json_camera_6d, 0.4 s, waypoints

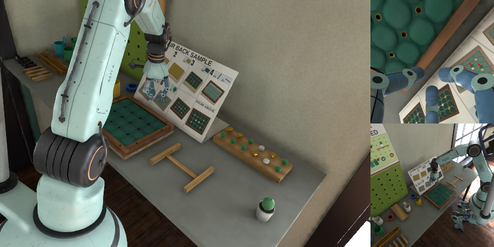R -120 -112 1074, -10 79 60, 59 -44 68, 21, tips 0 -20 145, 15 9 145, -15 8 145. Base. Camera 678, 12 -80 -59
{"arm": {"position": [-0.120, -0.112, 1.074], "rotation": [-0.798, -0.427, 0.425, 0.594, -0.437, 0.675], "gripper": 0.021, "thumb": [0.000, -0.020, 0.145], "index": [0.015, 0.009, 0.145], "middle": [-0.015, 0.008, 0.145]}, "base": [0.000, 0.000, 0.000]}

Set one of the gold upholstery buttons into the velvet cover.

{"arm": {"position": [-0.041, -0.058, 1.015], "rotation": [-0.972, -0.219, 0.091, 0.206, -0.594, 0.778], "gripper": 0.028, "thumb": [0.000, -0.023, 0.147], "index": [0.019, 0.011, 0.146], "middle": [-0.019, 0.011, 0.146]}, "base": [0.000, 0.000, 0.000]}
